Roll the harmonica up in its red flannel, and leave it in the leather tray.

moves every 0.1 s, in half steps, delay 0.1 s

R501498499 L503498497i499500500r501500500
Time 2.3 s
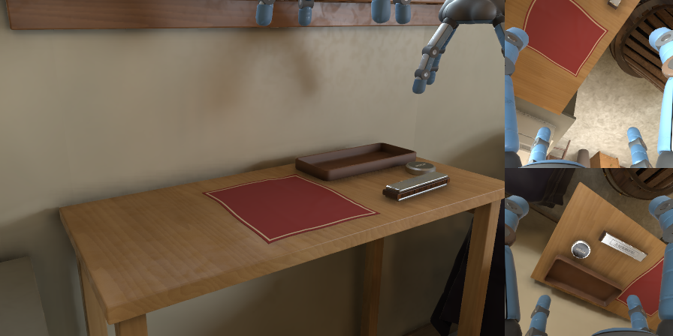C517 R603524469500600500405500468195t500390679i609500679m500609679r391500679e706458458 L530493419500600500595500531196t500610679i610500679m500390679r390500679e478438331

R500500497t500506500i494500500m500494500r506500500 L503502497500504500500t500494500i494500500m500506500r506500500
R499504496500502500500t500512500i489500500m500489500r511500500 L501508499500510500500t500488500i488500500m500512500r512500500e507510501
R494510491500506500500t500511500i489500500m500489500r511500500 L503514500500520500500t500489500i488500500m500511500r511500500e517522497
R489516489500508500500t500508500i489500500m500489500r511500500 L504522499500530500500t500492500i489500500m500511500r511500500e508512497
R483522486501512501500t500505500i489500500m500489500r511500500 L503526497501536501500t500494500i489500500m500511500r511500500e507508496
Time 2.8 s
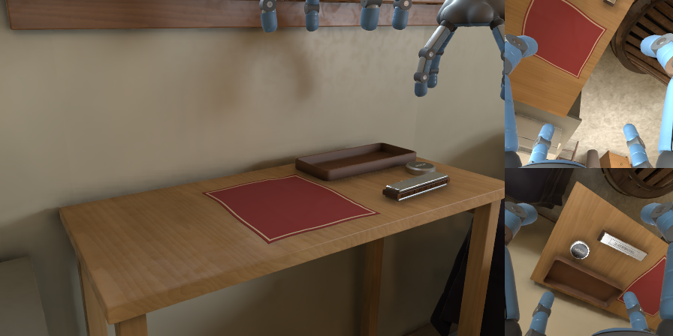C517 R601526468500600500404500471175t500403679i597500679m500597679r403500679e705459458 L531496419501600499598499520175t500597679i596500679m500403679r403500679e480440330

R477526483501514501500t500505500i489500500m500489500r511500500 L501528499501538501500t500495500i489500500m500511500r511500500e513514493
R477528480500514500500t500506500i489500500m500489500r511500500 L503528500500538500500t500494500i489500500m500511500r511500500e507508496
R479528482500514500500t500507500i489500500m500489500r511500500 L501528499500538500500t500493500i489500500m500511500r511500500e510512496
R477530483501514501500t500508500i489500500m500489500r511500500 L503528497500538500500t500492500i489500500m500511500r511500500e513514493
R476528482501514501500t500509500i489500500m500489500r511500500 L504528499501538501500t500491500i488500500m500511500r511500500e520522492
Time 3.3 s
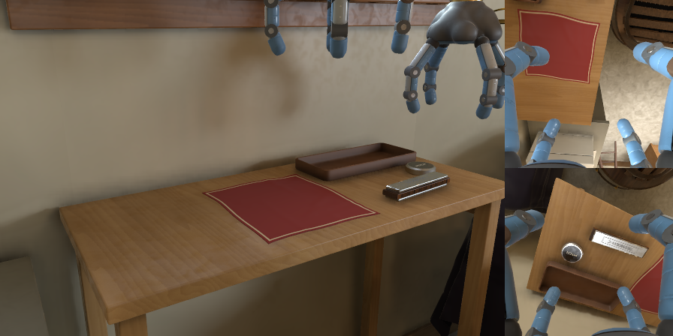C517 R594534464500600500401500485144t500414679i578500679m500578679r422500679e698465452 L530505419500600499598499480144t500586679i578500679m500422679r422500679e483444327

R477528480501514501500t500509500i489500500m500489500r511500500 L504528499501538501500t500491500i488500500m500512500r512500500e514514494
R479528482501514501500t500509500i488500500m500488500r512500500 L501528499500536500500t500491500i488500500m500512500r512500500e504504499
R477528483501514501500t500509500i488500500m500488500r512500500 L503528497500536500500t500491500i488500500m500512500r512500500e510510496
R476528482500514500500t500509500i488500500m500488500r512500500 L501528499501538501500t500491500i488500500m500512500r512500500e504506499
R476528482500514500500t500511500i487500500m500487500r513500500 L503528500501538501500t500489500i488500500m500512500r512500500e504506499
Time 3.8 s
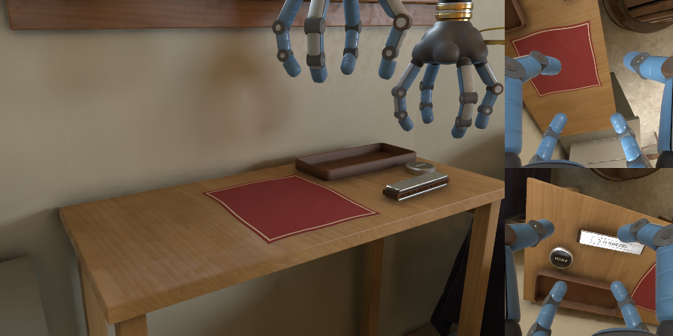C517 R588542459501600500400501498115t500428679i562500679m500562679r438500679e692468448 L530513419500600500587500450115t500572679i561500679m500438679r438500679e485446326

R477528483501514501500t500512500i494500500m500494500r506500500 L503528497500538500500t500488500i487500500m500513500r513500500e511510497
R477528480500514503500t500512500i494500500m500494500r506500500 L504528499500536500500t500488500i487500500m500513500r513500500e503504500
R477528480501514501500t500513500i496500500m500496500r504500500 L504528499500538500500t500487500i487500500m500513500r513500500e507508499
R479524484501514501500t500504499i493500498m500493498r507500498 L501528499500538500500t500487500i487500500m500513500r513500500e511512497
R482522484501512501500t500511496i481500494m500481494r519500494 L501528499500536500500t500487500i488500500m500513500r513500500e518518493
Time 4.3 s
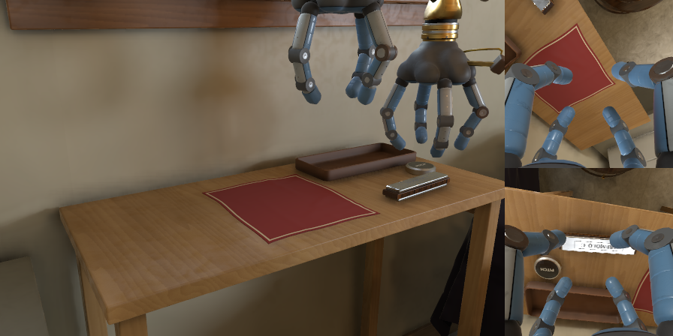C517 R581550454501600500401501511084t500447679i551500679m500551679r449500679e685472443 L531521419500600499562500422076t500553679i542500679m500457679r458500679e487447325

R489516489501510501500t500503499i498500499m500498499r502500499 L501522499501530501500t500487499i494500499m500506499r506500499e516514493
R492510491t500509498i493500498m500493498r508500498 L504514499501522501500t500487499i496500499m500505499r505500499e504504499
R496504496t500498502i510500503m500510503r490500503 L504506499500512500500t500497499i494500498m500506498r506500498
L503502500t500492496i483500493m500518493r518500493
Rr492500502 Lt500496501i500500501m500500501r500500501
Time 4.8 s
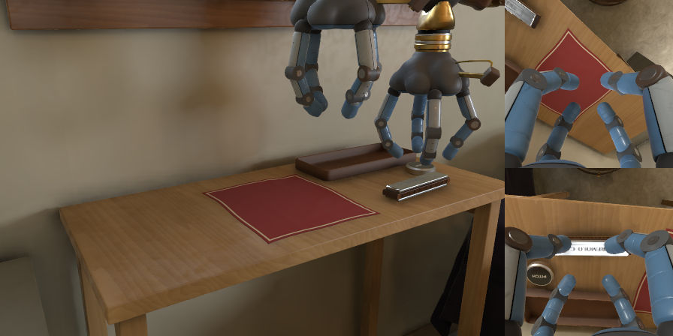C517 R578553452500600500401500517073t500453678i545500678m500545678r455500678e681473440 L531526419500600500545500410047t500536678i530500678m500470678r470500678e489449324

R503498500500502500500i503500501m500503501 Lt500499501i505500502m500495502
Lt500500502
Lr496500501
R503500497
hold
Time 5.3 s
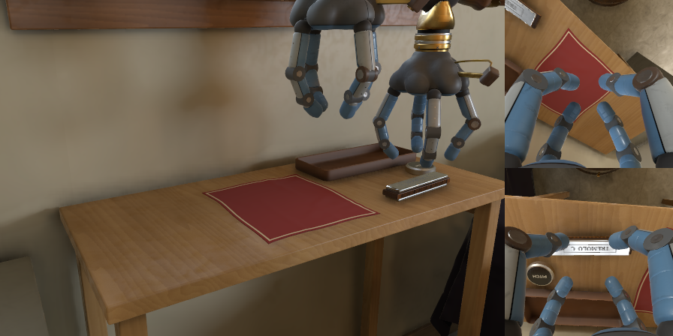C517 R578553453500600500402500518080t500450679i550500679m500550679r451500679e681473440 L530526419500600500545500411044t500532679i531500678m500469679r469500679e489449324

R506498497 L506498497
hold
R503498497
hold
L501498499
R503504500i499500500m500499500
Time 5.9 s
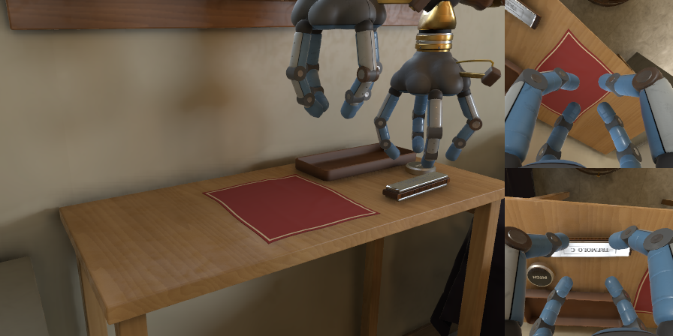C517 R578553452500600500402500518080t500450679i550500679m500550679r451500679e681474440 L531526419500600500545500411044t500532679i531500679m500469679r468500679e489450324

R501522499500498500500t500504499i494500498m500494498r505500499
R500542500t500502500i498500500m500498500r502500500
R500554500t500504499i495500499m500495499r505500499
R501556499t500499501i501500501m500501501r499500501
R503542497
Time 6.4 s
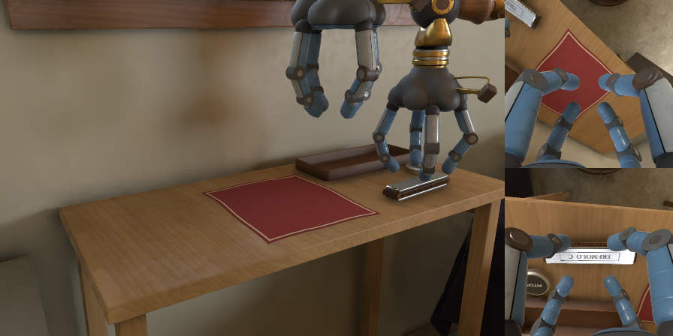C517 R578563452501600500401501517072t500454678i546500678m500546678r454500678e679474438 L531526419500600500545500411044t500532679i531500679m500469679r468500679e489450324

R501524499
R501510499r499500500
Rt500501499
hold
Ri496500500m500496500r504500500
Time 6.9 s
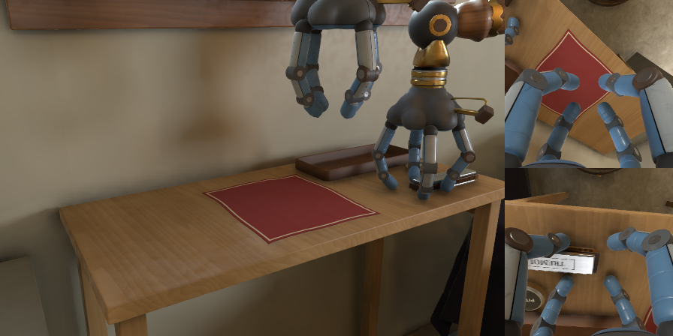C517 R578568452500600500401500517076t500452679i547500679m500547679r452500679e678475437 L531526419500600500545500411044t500532679i531500679m500469679r468500679e489450324

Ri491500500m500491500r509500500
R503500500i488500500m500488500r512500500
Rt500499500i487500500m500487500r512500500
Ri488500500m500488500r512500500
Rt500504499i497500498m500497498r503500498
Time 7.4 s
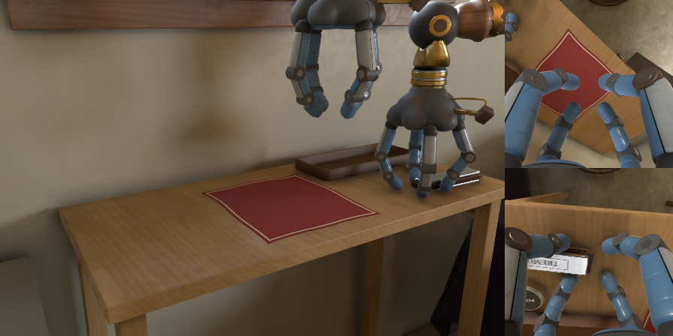C517 R578568452500600500401500517062t500452679i534500679m500534679r465500679e678475437 L531526419500600500545500411044t500532679i531500679m500469679r468500679e489450324

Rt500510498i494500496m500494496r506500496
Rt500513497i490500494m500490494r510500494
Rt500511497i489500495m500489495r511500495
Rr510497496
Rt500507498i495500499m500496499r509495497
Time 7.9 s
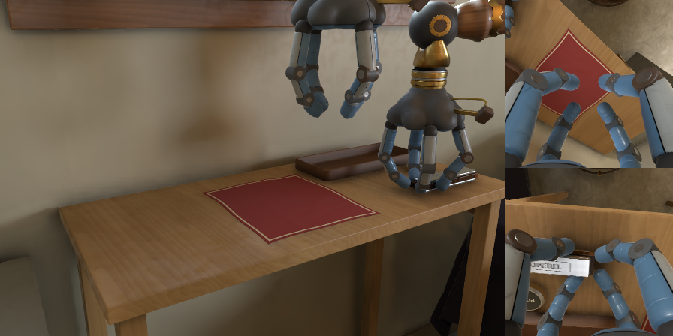C517 R578569452500600500401500517042t500460677i523500674m500522674r472503676e678475437 L531526419500600500545500411044t500532679i531500679m500469679r468500679e489450324

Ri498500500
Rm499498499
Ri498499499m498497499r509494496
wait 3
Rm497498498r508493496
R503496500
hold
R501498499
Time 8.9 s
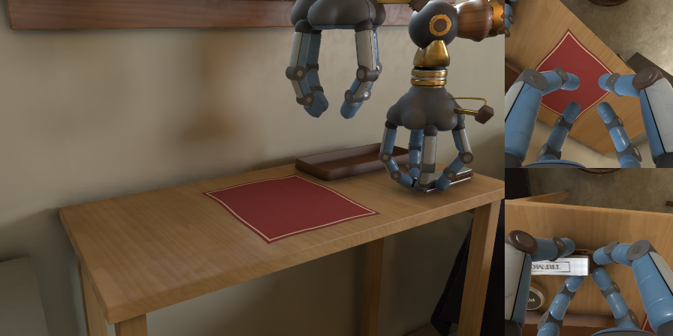C517 R578568452500600500401500517041t500460678i521500674m500521673r473502676e678475437 L531526419500600500545500411044t500532679i531500679m500469679r468500679e489450324

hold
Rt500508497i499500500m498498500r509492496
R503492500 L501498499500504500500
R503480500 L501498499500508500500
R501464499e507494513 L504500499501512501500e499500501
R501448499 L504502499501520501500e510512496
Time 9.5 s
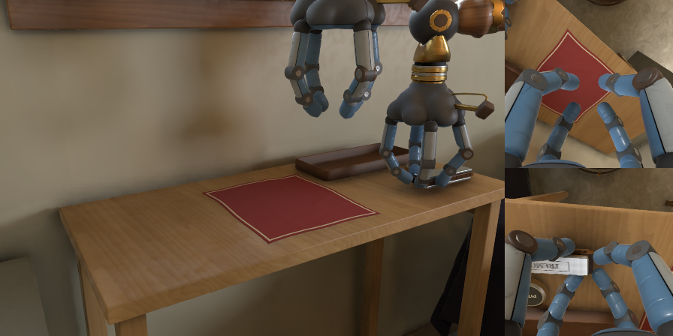C517 R578566453500600500401500517040t500460678i521501674m499520674r473502676e679475437 L531526419500600500541500409044t500532679i531500679m500469679r468500679e489449324

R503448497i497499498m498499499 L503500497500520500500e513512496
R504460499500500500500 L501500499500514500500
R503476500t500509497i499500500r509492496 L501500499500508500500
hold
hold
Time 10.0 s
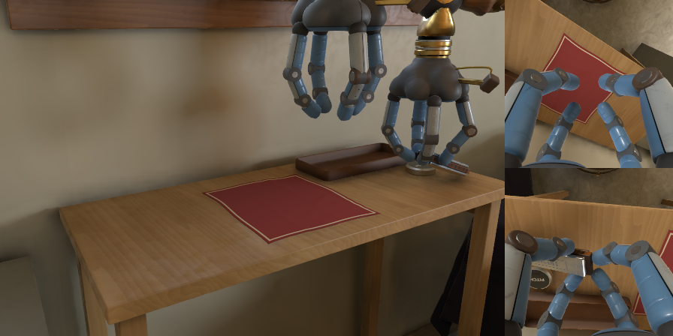C517 R578556452500600500401500517040t500460678i520500674m499520673r473501677e681474439 L531526419500600500529500404044t500532679i531500679m500469679r468500679e490450324

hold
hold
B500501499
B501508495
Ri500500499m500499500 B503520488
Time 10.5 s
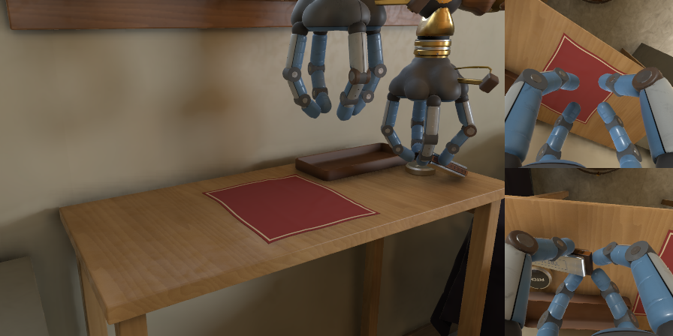C517 R578556452500600500401500517041t500460678i520501674m498520673r473501677e681474439 L531526419500600500528500404044t500532679i531500679m500469679r468500679e489450324

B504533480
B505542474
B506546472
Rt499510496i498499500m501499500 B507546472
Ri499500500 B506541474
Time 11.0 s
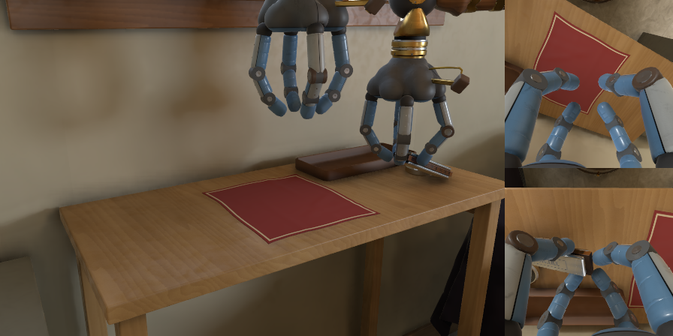C517 R566556453500600500403500525041t500460678i520501673m499520674r473501677e670474432 L516526424500600500520500402044t500532679i531500679m500469679r468500679e470450332

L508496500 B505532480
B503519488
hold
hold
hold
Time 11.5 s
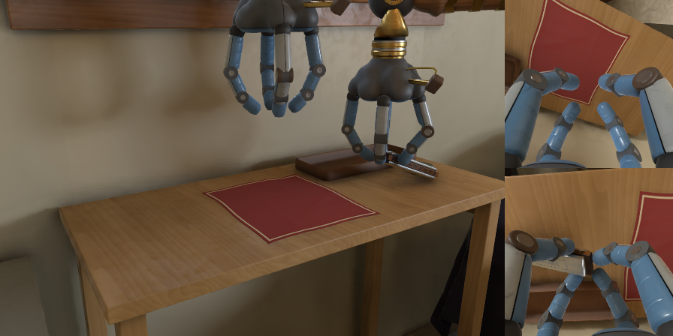C517 R560556455500600500405500530041t500460678i520501674m499521674r473501676e661474427 L509526428500600500515500401044t500532679i531500679m500469679r468500679e455450340

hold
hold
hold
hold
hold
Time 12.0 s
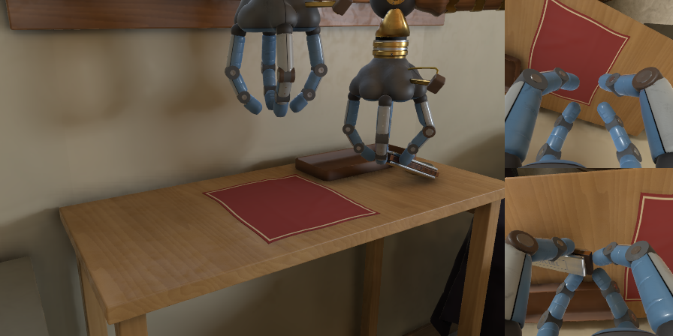C517 R560556455500600500405500530041t500460678i520501674m499521674r473501676e661474428 L509526428500600500515500401044t500532679i531500679m500469679r468500679e455450339

hold
R492500494 L489506497
R473502490 L469518497
R449506483 L442532496
R427508477e432486525 L425542496
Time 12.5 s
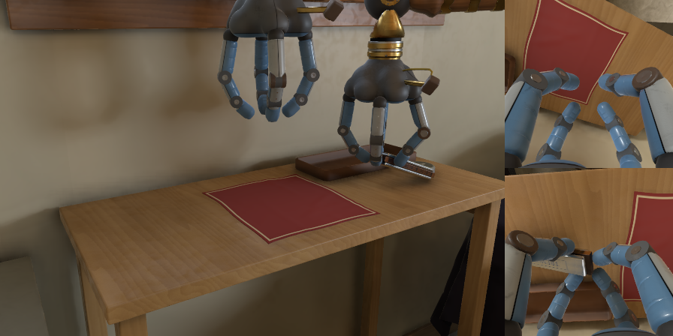C517 R556556454500600500405500530041t500460678i520501674m499521674r474501676e658474428 L505529428500600500515500401044t500532679i532500679m500469679r468500679e455449338

R415510471500498500500e421474537 L419544496e511502463
R412510471m500498499r507493497e415472528 L425542496e518510465
R414510473501498501500e412474517 L429540494
R414510473e409474508 L429540494
R414510473e409472503 L425542496
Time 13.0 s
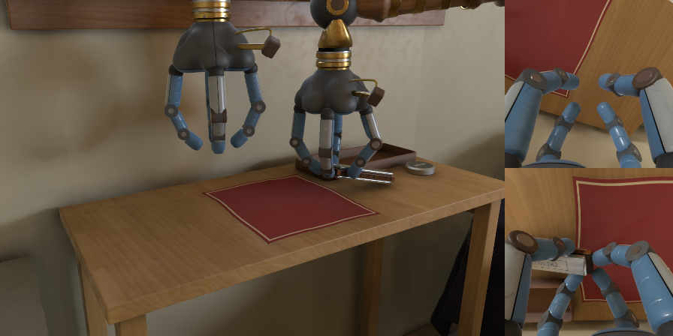C517 R533560446501600500404501529041t500460678i519501673m500520674r473501677e636468435 L483541427501600500515500401044t500532679i532500679m500469679r468500679e456448330

R415510474500498503500e409470497 L421544494
R428508479t499509496i499499499r508493496e422472493 L428540496
R452504483e446480491 L448528496
R476500490e472488494 L472514497
L490502499
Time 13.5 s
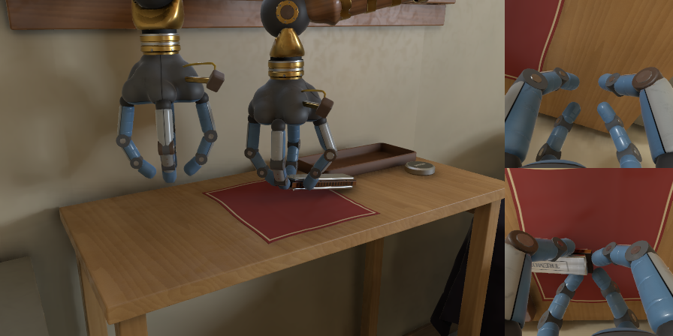C517 R514563441501600500404501528040t500461677i519500673m500520674r473501677e613461434 L465552426501600500515499401044t500532679i532500679m500469679r468500679e454446329

Rt499509497i502501501m500498499r508492496
R503498500500500503500
Rt499509497i499500500m500499499
hold
hold
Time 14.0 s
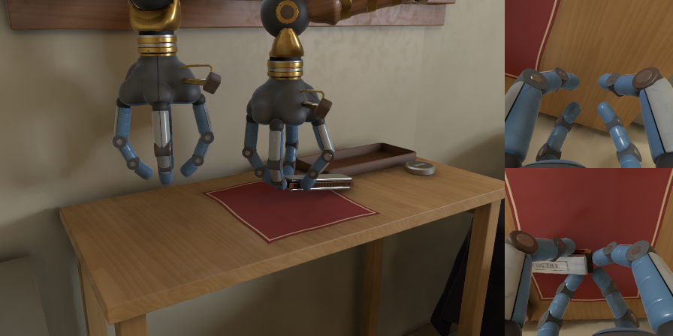C517 R513563441500600500404500528040t500461678i519501673m500520674r473501677e613460433 L464552426500600500515500401044t500532679i532500679m500469679r468500679e454446329

R501502499
R503508500
R504514499
R504518499
R501516499
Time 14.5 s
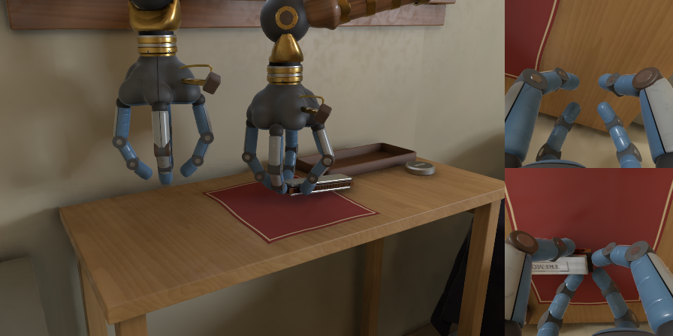C517 R513566441500600500404500528040t500461678i518501673m500520674r473501677e612461432 L464552426500600500515500401044t500532679i532500679m500469679r468500679e454446329

R501510499t499507498r506496498
R501504499t500502499r502498499
Rt500499500i501500500m500501500r499500500
R503492497i502500500
R504482499t500498500i503500500m500503500r498499500
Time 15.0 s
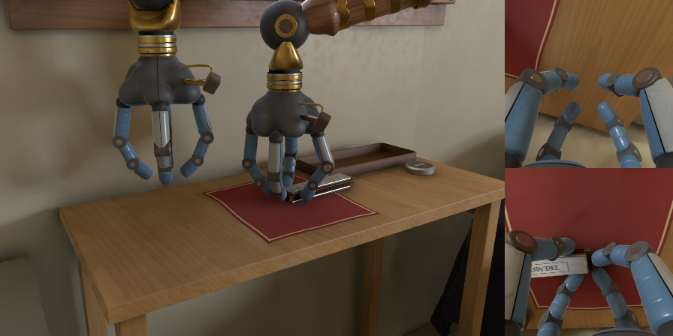C517 R513568441500600500404500528042t500459678i519501673m500520673r472502677e611461432 L464552426500600500515500401044t500532679i532500679m500469679r468500679e454446329

R506468497t500498499i503500500m500503500
R511458497500498500500t500494500i509500502m500509502r492499500
R535464513500496500500t500488501i523500504m500522504r482499501
R559476528500492500500t500490501i524500504m500523504r482499501e558510521
R571490534499490499500t500496501i518500504m500517503e562510520
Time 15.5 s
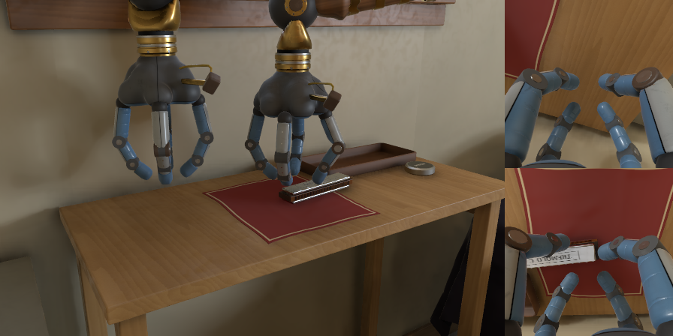C517 R518559443499600500404499526067t500449678i535501676m500536676r460501678e618462434 L464552426500600500515500401044t500532679i532500679m500469679r468500679e454446329

R565496531499492499500t500501500i510499502m500509502r494499501e552508513
R548500523500494497500t500503500
R530500513 L500500497
R513500504i501500500m500501500
R504498501500500500500t500501500m500501500
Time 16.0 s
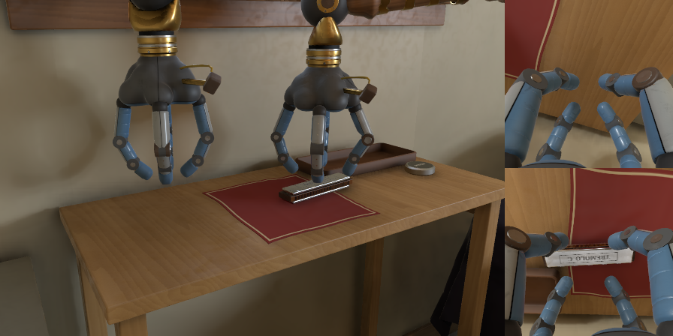C517 R530559449500600500402500521079t500450679i549500679m500549679r451500679e632465437 L464552426500600500515500401044t500532679i532500679m500469679r468500679e454446329

hold
hold
R499506499500494500500t500502500i498500500m500497500r502500500
R492518500500490500500i497500499m500496499r504500499
R492530500500492500500t500506499i492500498m500491498r509500498
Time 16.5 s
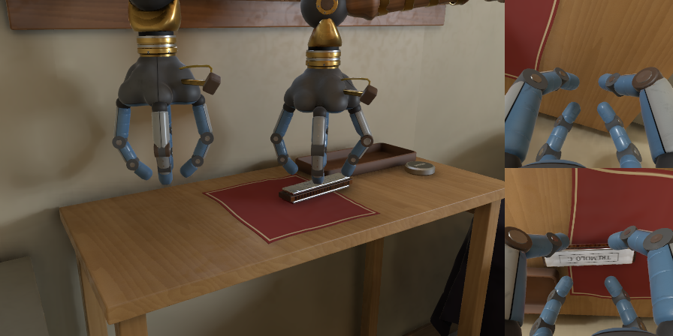C517 R530560450500600500402500518077t500451679i548500679m500548679r452500679e631465437 L464552426500600500515500401044t500532679i532500679m500469679r468500679e454446329

R496536499500496500500t500500501i501500500m500499500r500501500 L501498499
R501530499t500503499i496500499m500495499r504500499
R503518497501498501500t500501500i501500501m500500501r500500501
R504508499t500507500i494500501m500494501r506500501
R501502499t500510501i491500501m500490501r509500501
